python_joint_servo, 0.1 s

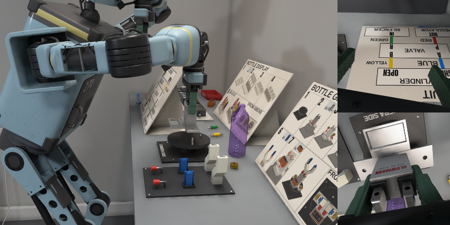R joints 124 38 -91 105 98 -93 56, 484 -161 156, 0 0 -100, -19 98 0, 52. L joints 148 32 -73 122 133 -101 99, 280 107 345, 0 0 -100, 0 100 0, 110. Torso joints 422. Base. Camera 486 -1154 425, -7 96 -28, 100 8 3
right.servo_j([2.159, 0.662, -1.585, 1.831, 1.706, -1.617, 0.978])
right.gripper.move(0.052)
left.servo_j([2.581, 0.556, -1.274, 2.131, 2.317, -1.767, 1.730])
left.gripper.move(0.110)
torso.move(0.422)
base.move(0.000, 0.000, 0.000)

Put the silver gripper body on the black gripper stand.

right.servo_j([2.133, 0.657, -1.594, 1.832, 1.680, -1.598, 0.965])
right.gripper.move(0.042)
left.servo_j([2.581, 0.558, -1.273, 2.132, 2.317, -1.766, 1.730])
